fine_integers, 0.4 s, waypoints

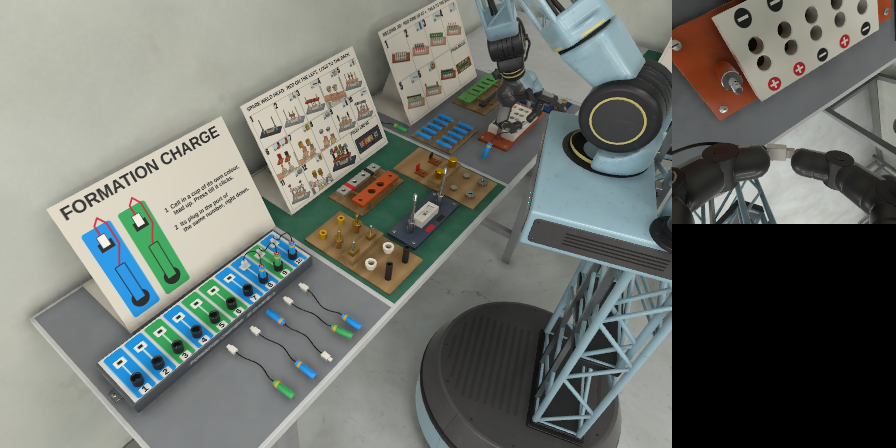R 210 -410 93, -38 -22 -90, -65 -64 42, 16, tips 0 -23 158, 30 101 173, 0 16 161, -30 100 173. Base. Camera 245 956 915, 27 -66 -70, -92 -38 1
20989,-40991,9343,25274,-10954,-3774,1589,0,-2333,15838,3034,10087,17347,0,1586,16062,-3034,9995,17328,0,0,0

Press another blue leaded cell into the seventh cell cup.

19643,-42029,5761,25809,-11437,-2725,142,0,-1927,15631,3034,10054,17364,0,1013,15744,-3034,9961,17345,-1,-2,0
